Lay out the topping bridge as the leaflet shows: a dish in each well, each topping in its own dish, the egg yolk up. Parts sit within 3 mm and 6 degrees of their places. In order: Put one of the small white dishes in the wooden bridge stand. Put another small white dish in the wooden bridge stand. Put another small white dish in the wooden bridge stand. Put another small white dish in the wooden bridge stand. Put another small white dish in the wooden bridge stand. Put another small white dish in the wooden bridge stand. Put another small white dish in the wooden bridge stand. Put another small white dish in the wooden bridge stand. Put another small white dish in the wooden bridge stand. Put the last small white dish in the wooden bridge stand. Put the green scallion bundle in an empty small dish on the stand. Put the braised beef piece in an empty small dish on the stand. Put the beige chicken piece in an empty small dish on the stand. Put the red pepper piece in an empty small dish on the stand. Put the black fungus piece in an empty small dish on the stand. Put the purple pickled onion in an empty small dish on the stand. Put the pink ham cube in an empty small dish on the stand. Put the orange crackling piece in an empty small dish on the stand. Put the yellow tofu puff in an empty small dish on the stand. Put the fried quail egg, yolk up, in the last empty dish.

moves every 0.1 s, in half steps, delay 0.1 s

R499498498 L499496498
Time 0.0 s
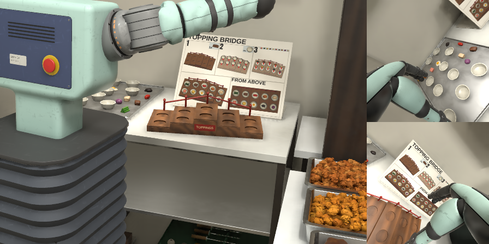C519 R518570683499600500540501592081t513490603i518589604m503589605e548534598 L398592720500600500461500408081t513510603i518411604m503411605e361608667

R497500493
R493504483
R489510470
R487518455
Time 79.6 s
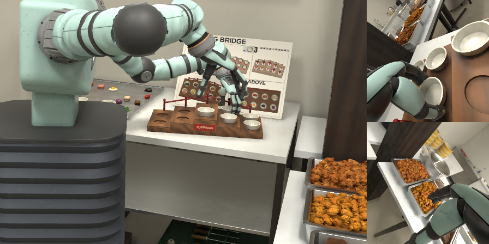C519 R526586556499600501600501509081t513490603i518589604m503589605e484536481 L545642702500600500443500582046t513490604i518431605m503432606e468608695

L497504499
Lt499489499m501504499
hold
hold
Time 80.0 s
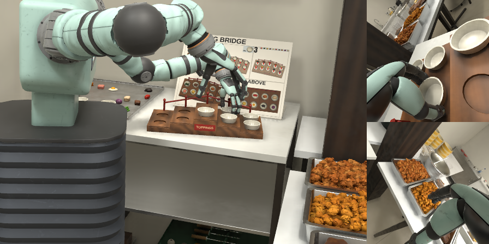C519 R526586556499600501600501509081t513490603i518589604m503589605e484536481 L545643702500600500443500582046t513490604i518431605m503432606e468608695

Lt500495500i500503500m500502500
Lt501500500i499500500m499500500
Lt501501500i500499500m499499500
Lt501501500i500498500m500499500
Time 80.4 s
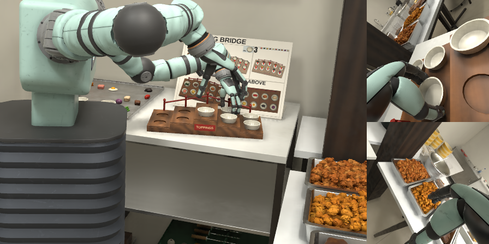C519 R526586556499600501600501509081t513490603i518589604m503589605e484536481 L545643702500600500443500582048t512491604i518431605m503431606e468608695

Lt500502500i500498500m500498500
Lt500503500i500497500m500497500
Lt500508500i500493500m500492500
Lt500506500m501493500
hold
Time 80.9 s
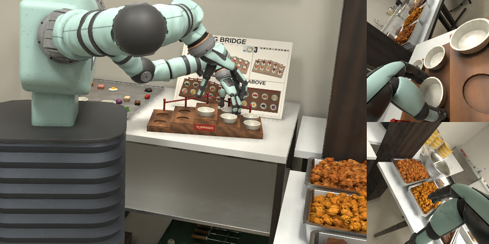C519 R526586556499600501600501509081t513490603i518589604m503589605e484536481 L545643702500600500443500582059t513496605i518425605m502425606e468608695

hold
hold
hold
L497490499t500502500i500499500m500499499
L497482499
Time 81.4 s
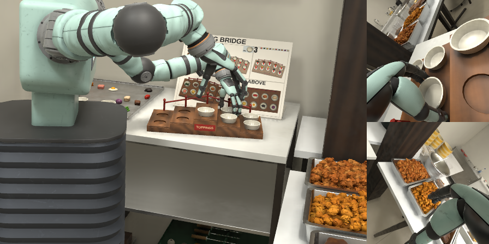C519 R526586556499600501600501509081t513490603i518589604m503589605e484536481 L545643702500600500443500582064t513499604i518422605m503422606e468608695

L497474499i500499500m500499500
L498464501
L498456501
L497450499
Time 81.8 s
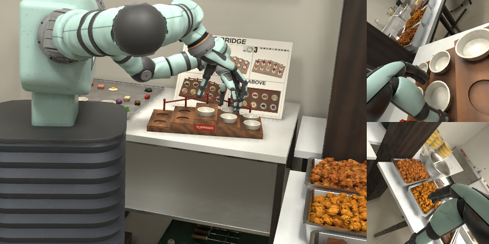C519 R526586556499600501600501509081t513490603i518589604m503589605e484536481 L545637702500600500443500582067t513501604i518421605m503421605e468607696

L497446499
L494446502500498500500
L474452515498488501500e482498519
L449458533498478501500
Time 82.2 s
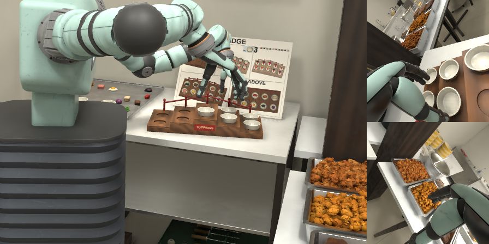C519 R526586556499600501600501509081t513490603i518589604m503589605e484536481 L543626703500600501441499581067t513501604i518421605m503421605e468604700

L436470543499470498500
L428480546500466500500e430520523
L427486544498464501500
L432490540498464501500
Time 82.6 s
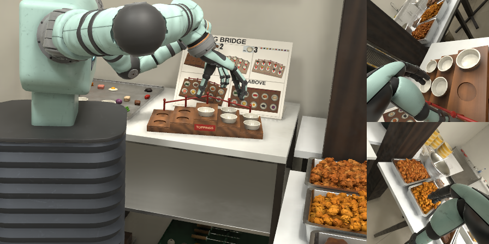C519 R526585556499600501600501509081t513490603i518589604m503589605e484536481 L529620712500600500424500564067t513501604i518421605m503421605e455608706

L433494537500466500500
L434496535500466500500e436516503
L434496535499464503500
L436496534499464503500
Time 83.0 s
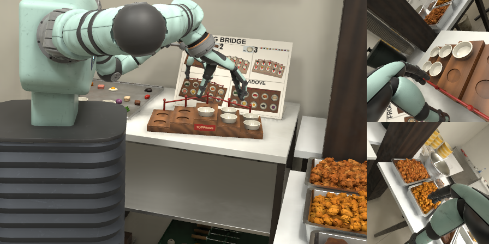C519 R526586556499600501600501509081t513490603i518589604m503589605e484536481 L515619721501600500409501541067t513501604i518421605m503421605e439611708

L437498531500466500500e446514490
L439500530500466500500
L443500529501466502500
L445498528501466502500
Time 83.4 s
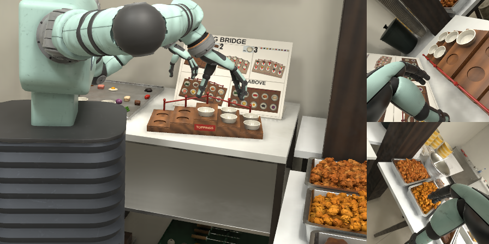C519 R526586556499600501600501509081t513490603i518589604m503589605e484536481 L501619728500600500401500515067t513501604i518421605m503421605e425614706

L445496528500464500500e458508483
L444496526500464500500
L446498525501466502500
L448498526500466500500e469506483
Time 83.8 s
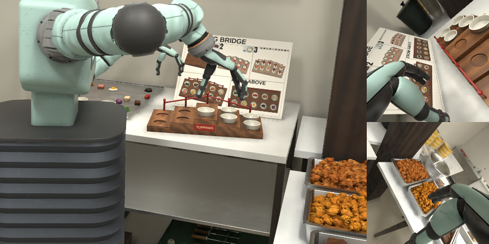C519 R526586556499600501600501509081t513490603i518589604m503589605e484536481 L489619734500600500401500487067t513501604i518421605m503421605e415616703

L446498527500464500500
L446498527501464502500
L448498526501466502500e476504484
L448498526500466500500
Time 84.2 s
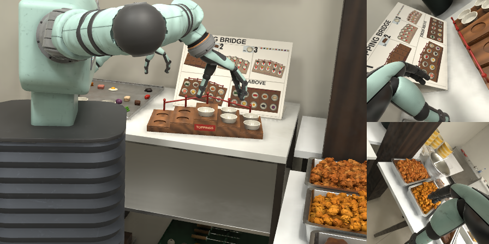C519 R526586556499600501600501509081t513490603i518589604m503589605e484536481 L477619740500600500408500461067t513501604i518421605m503421605e407617699

L449496528500464500500
L449496528500464500500
L449498528501466502500e486504487
L450498530501466502500
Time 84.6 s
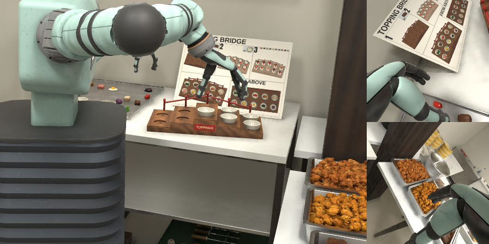C519 R526586556499600501600501509081t513490603i518589604m503589605e484536481 L466619747501600500422500437067t513501604i518421605m503421605e402618696

L450498530500464500500
L448500531500464500500
L446500532501466502500
L446500532501466502500e496502491
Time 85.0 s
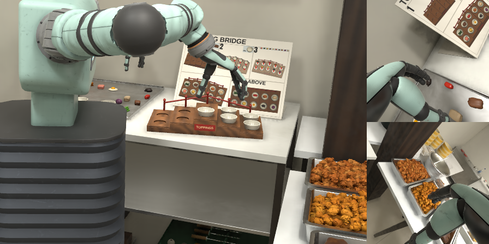C519 R526586556499600501600501509081t513490603i518589604m503589605e484536481 L454620754501600499442500418067t513501604i518421605m503421605e399618693

L445504534500464500500
L443506535501464502500
L441506534501464502500
L439508535501464502500
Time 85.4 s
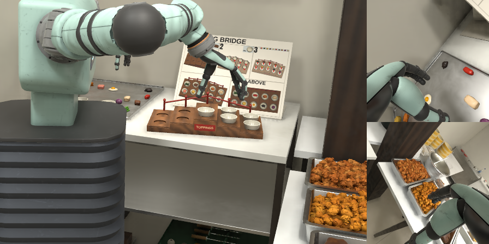C519 R526586556499600501600501509081t513490603i518589604m503589605e484536481 L442621762500600499467499406067t513501604i518421605m503421605e398618692

L437508536503466501500
L437510536502466499500
L434514535500464500500
L431518536501464502500
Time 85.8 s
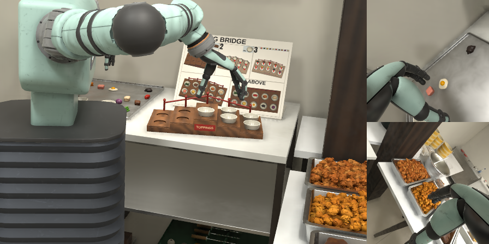C519 R526586556499600501600501509081t513490603i518589604m503589605e484536481 L428624770501600499493499400067t513501604i518421605m503421605e396618691

L429520537501466502500
L429524537501466502500
L426530536501466502500
L427534533503468501500
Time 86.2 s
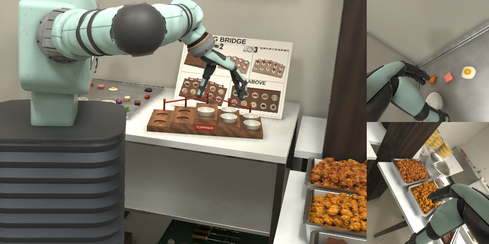C519 R526586556499600501600501509081t513490603i518589604m503589605e484536481 L412629778501600499520499402067t513501604i518421605m503421605e395617692

L441540525503474501500
L460546517501482502500
L480548509
L496546500
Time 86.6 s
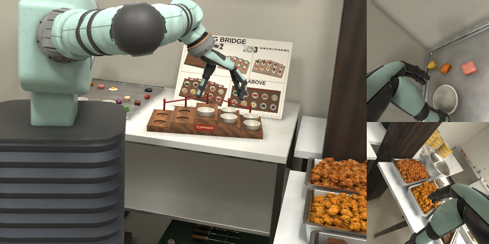C519 R526586556499600501600501509081t513490603i518589604m503589605e484536481 L400639783500600499537499407067t513501604i518421605m503421605e393616692

L501540497502500499500
L502532499
L502522499
L502514499500500500500
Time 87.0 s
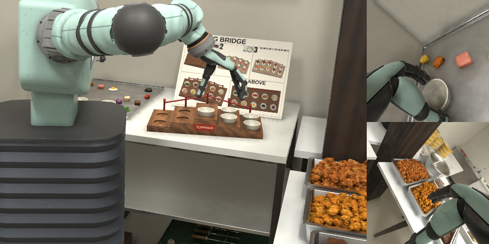C519 R526586556499600501600501509081t513490603i518589604m503589605e484536481 L400648783500600500537500407067t513501604i518421605m503421605e393617690

L500506500
hold
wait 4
L501496497
hold
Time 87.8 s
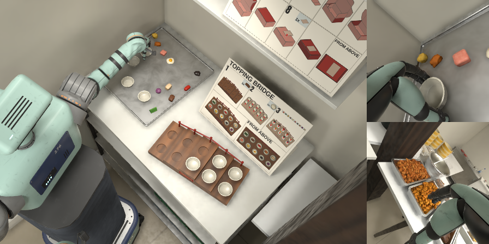C562 R457792275500600501590501456081t513490603i518589604m503589605e382742232 L468856534500600500484500401067t513501604i518421605m503421605e413823458

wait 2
Lt500495500i500506500m500505500
hold
Lt500495500i500506500m500505500
Lt500495500i500506500m500505500
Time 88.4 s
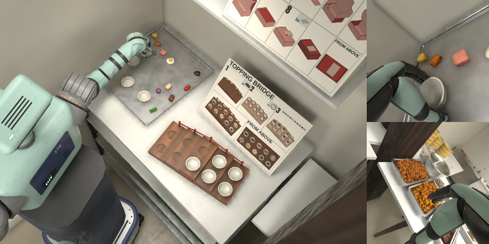C562 R457792275500600501590501456081t513490603i518589604m503589605e382742232 L468856534500600500484500401060t513497604i518426605m503424605e413823458

Lt500495500i500506500m500505500
Lt500495500i500505500m500505500
Lt500501500i500501500m500505500
Lt500501500m500505500
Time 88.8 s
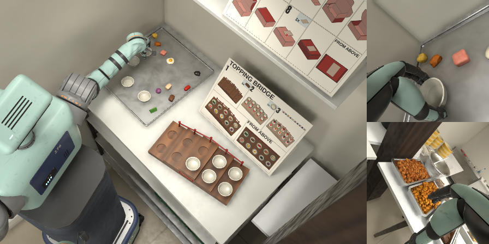C562 R457792275500600501590501456081t513490603i518589604m503589605e382742232 L468856534500600500484500401050t513493604i518431605m503430606e413823458

Lt500497500i500502500m500501500
Lt500491500i500504500
Lt501486499i500507499m500501499
Lm500503499
Li499509499m500505499
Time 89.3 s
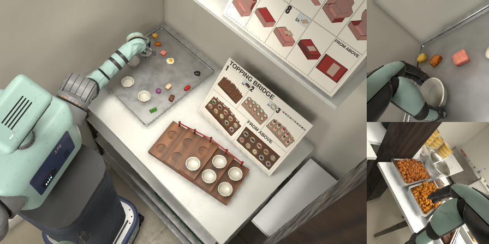C562 R457792275500600501590501456081t513490603i518589604m503589605e382742232 L468856534500600500484500401048t513492604i518432605m503431606e413823458

L500494500t500489499
L500488500
L499478502
L499470502
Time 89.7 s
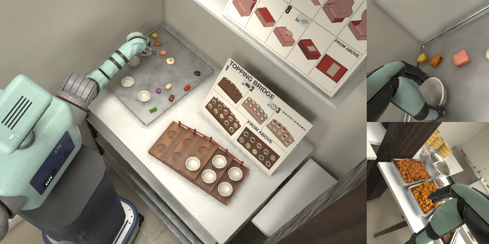C562 R457792275500600501590501456081t513490603i518589604m503589605e382742232 L468855534500600500484500401047t513491604i518432605m503432605e414823458

L498462499
L500452497
L507448490500502500500
L516448474500508500500
